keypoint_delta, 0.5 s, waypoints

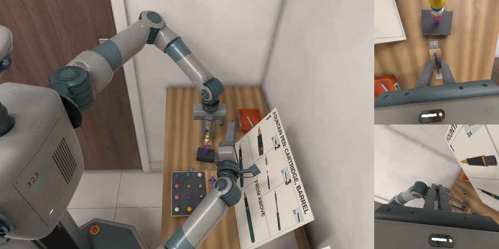R 165 751 677, 16 0 99, 27 96 -4, 9. L 98 953 816, 0 100 0, -100 0 -2, 26. Base. Camera 978, 1 74 68, 100 -1 0

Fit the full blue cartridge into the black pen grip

R501501501502508499497490500 L500500501516500498484500498 B500500499
